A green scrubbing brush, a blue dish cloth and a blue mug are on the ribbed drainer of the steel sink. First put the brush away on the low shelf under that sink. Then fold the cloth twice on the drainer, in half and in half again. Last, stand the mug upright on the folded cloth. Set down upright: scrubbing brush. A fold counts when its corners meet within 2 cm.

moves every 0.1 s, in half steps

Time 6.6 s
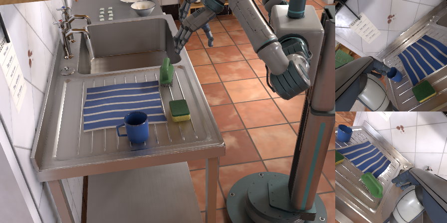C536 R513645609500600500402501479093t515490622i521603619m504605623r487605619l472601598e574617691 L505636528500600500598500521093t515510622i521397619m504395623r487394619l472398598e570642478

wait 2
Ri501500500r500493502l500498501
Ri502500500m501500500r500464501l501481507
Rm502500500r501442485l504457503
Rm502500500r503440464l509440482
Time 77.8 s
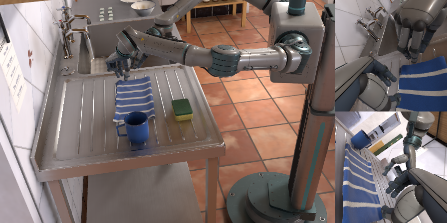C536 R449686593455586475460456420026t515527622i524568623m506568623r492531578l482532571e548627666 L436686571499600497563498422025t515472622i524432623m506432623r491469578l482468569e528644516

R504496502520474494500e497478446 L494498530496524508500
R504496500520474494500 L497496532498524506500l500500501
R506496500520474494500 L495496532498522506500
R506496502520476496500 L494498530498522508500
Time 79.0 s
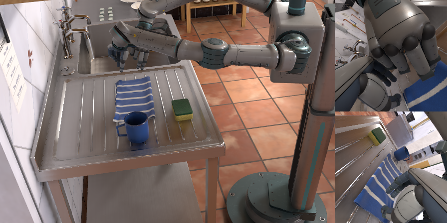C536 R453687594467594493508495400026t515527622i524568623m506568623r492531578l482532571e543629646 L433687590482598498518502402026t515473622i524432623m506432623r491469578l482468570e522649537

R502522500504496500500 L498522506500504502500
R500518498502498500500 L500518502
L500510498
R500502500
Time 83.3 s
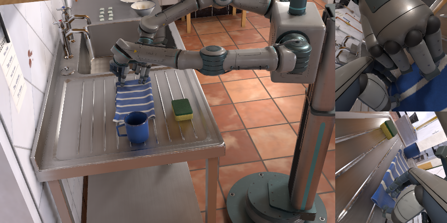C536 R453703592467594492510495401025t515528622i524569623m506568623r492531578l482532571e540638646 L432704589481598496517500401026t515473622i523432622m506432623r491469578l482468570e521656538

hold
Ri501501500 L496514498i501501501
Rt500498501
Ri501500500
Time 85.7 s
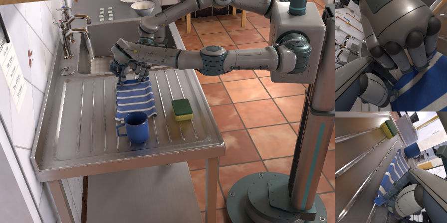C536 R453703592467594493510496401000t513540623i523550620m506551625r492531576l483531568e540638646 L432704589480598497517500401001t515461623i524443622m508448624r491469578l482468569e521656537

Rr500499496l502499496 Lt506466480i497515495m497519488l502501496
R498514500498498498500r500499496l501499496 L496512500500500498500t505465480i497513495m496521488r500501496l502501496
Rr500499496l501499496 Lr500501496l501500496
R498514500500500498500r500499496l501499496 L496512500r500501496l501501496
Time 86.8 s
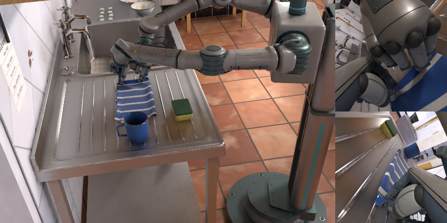C536 R453703592467594492510495401000t513540623i521550620m506551625r492528565l483531557e540638646 L432704589481598497517500401000t515460622i522446621m507448624r492472566l484469556e521656538

Rr500500497 Lr500500497
Lr500500497
Rr499501498
Lr500499498
R498512500 L496510498
R498506500 L496504498
R498494500 L496492498
R500476500500500500500 L496474498
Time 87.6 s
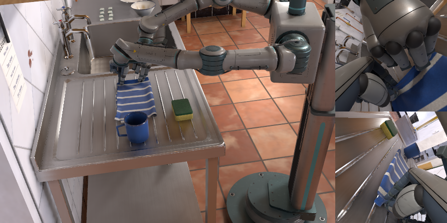C536 R453702592467594492511495401000t513540623i521550620m506551625r492529564l483531557e540637646 L431703589481598497517500401000t515460622i522445621m507448625r492471564l484469556e521656538

R502460502t507534481m497480488 L496456498502500502500
R504448502500500502500t505527487i500491496m498484491r500500498l501500500 L500446500
R504446502t505524489i500492497m498485492 L500442500
R502446502498500502500t505528486i499491496m498484491 L498442500
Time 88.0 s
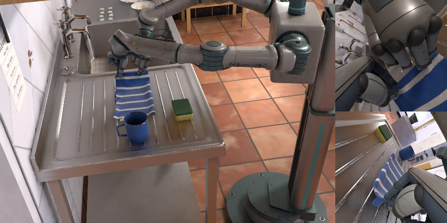C536 R453692593466594492511496401000t513540623i523550620m507551625r492529564l483531556e542632646 L431693589480598498517501401000t515460622i522445621m507448625r492471564l484469556e522651539

R500444502t505525488i498492497m498485492 L498442500
R502444502496498502500t505528486i498491496m498483491 L500442502
R502448502496498504500t506531484i497489496m498482490 L500446500500500502500
R502462504t507534481i497488494m498480488 L500460500
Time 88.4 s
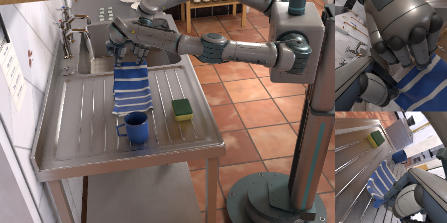C536 R453681593464593490511493401000t513540623i523549619m506551625r492528564l483531556e544628648 L431681589480598498517502401000t515460622i522445621m507448625r492471564l484469556e522646543

R500476502t506532483i497489495m498482489 L498476500
Rt507534481i499487494m498481488 L498490500
Rt508536480i500486494m497480488
hold
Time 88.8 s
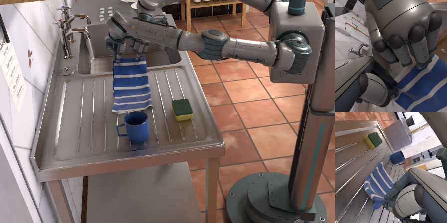C536 R453677593464593489511493401000t513540623i522549619m506551625r492528564l483531556e545627648 L431678589480598498517502401000t515460622i522445621m507448625r492471564l484469556e522645545

hold
hold
R500508502 L500506502
R500518506 L498516506502500500500
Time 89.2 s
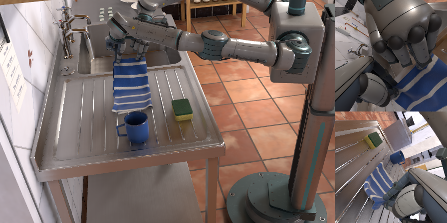C536 R453678593464592489512493401000t513540623i524548619m507551625r492528564l483531556e545627648 L431678590480598498517502401000t515460622i522445621m507448625r492471564l484469556e522645545

R498532512 L498528510
R494542516502500498500 L498538514504500500500
R494548516502500496500 L498542516506502500500
R494548516502502496500t506534482i496491495m497481489 L498544516t504473487i500508498m497517491
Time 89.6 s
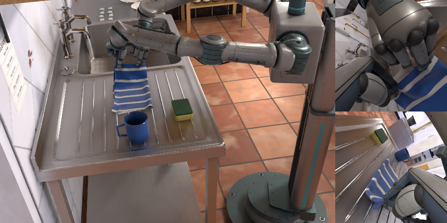C536 R452687596465593490512494401000t513540623i524548619m507551625r492528564l483531556e543631649 L430686593480598502516505401000t515460622i522445621m507448625r492471564l484469556e522648543

R496546516502502496500t505526488i497494497m497485492 L498544516504500500500t502481492i500503499m498513494r499500498
R498546514t504520492i497497499m498488494 L500544514506500500500t502482493i500503499
R498540512502500498500 L500542510t501481492
R498538510 L498540508504502500500t501481492
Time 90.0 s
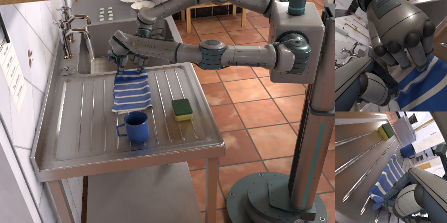C536 R451696600467594492511495401000t513540623i523549619m507552625r492528564l483531556e541635650 L430696596480598504516508402000t516460623i523445621m509447625r492471564l483469556e521653542

R498532506 L498536508i499504499
R500528504i499495498 L500530506
R500518502 L500520504
R500512500 L500512500
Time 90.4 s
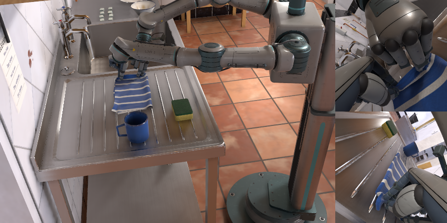C536 R451701600467594492511495401000t513540623i523549619m506552625r492528564l483531556e540638650 L430701597480598505515509402000t516460623i523445621m509447625r492471564l483469556e521656544

R500508500
hold
Rt505524490i498494498m498486493
Rt505527488i497493497m498484492
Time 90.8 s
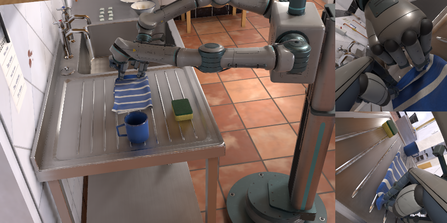C536 R451702600467594492511495401000t513540623i523549619m508552625r492528564l483531556e540638650 L430702597480598505515509402000t516460623i523445621m509447625r492471564l483469556e521656543

Rt506530485i497491496m497483490
Rt506532483i497489495m496481489
Rt507535480i497488494m496480488 L498502500
Rt507536479i497487494m497479487
hold
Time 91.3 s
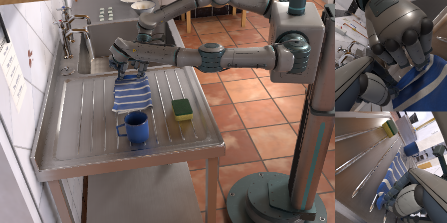C536 R451702600467594492511495401000t512540623i522549619m507552625r492528564l483531556e540638650 L430702597480598505515509402000t516460623i523445621m509447625r492471564l483469556e521656544

hold
Lm496513494l500500501
Lt500489495i500499500m497507496r500499502l500500502
Lt500504498i501491501m500492498r500500503l500499508
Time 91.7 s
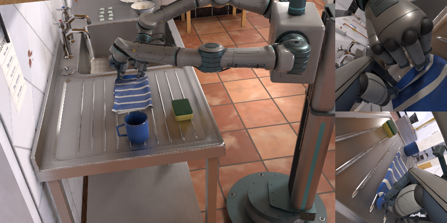C536 R451702600467594492511495401000t512540623i522549619m506552625r492528564l483531556e540638650 L430702597480598505515509402000t515459623i523445621m504448625r492471565l483469556e521656544

Lt500514499i501489501m502484499r500499509l499499510
Lt499517500i501488501m501482499l499498512
Li500492500m500488499
Lm500495499r500499503l500499504
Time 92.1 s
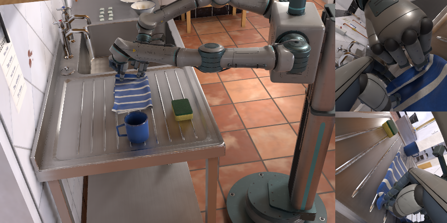C536 R451702600467594492511495401000t512540623i522549619m506552625r492528564l483531556e540638650 L430702597480598505515508402028t515474622i524432623m507430623r492470574l482468568e521656544

Lt500501500m500499500r499499503
Ll501500502
Lr499499502
Lr500499501
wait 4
L500496500
